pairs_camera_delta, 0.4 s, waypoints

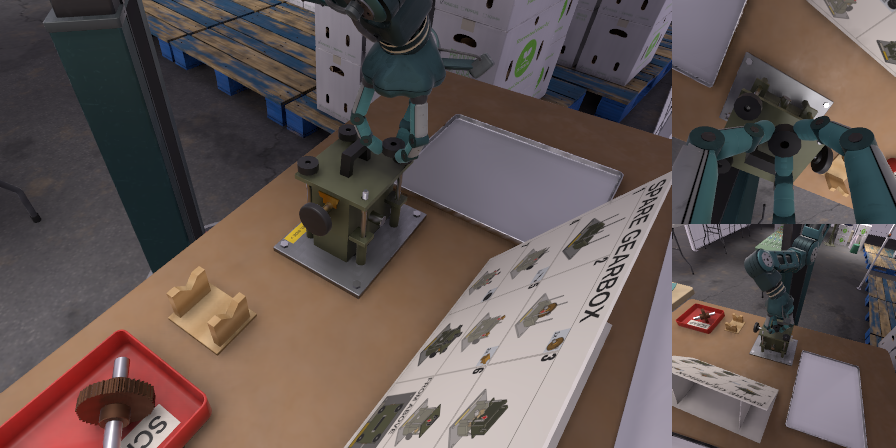R 81 -108 631, -1 71 71, -59 57 -58, 23, tips 0 -19 150, 17 10 151, -19 11 151. Base. Camera 571, 1 -71 -70

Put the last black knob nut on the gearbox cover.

position x=-36 y=+32 z=-27 rotation rx=-0.3 ry=-1.3 rz=-1.5 grip=-15 thumb thumb_x=+0 thumb_y=+25 thumb_z=-14 index index_x=-33 index_y=-16 index_z=-24 middle middle_x=+34 middle_y=-20 middle_z=-26 | base forward=+0 left=+0 turn_left=+0.0
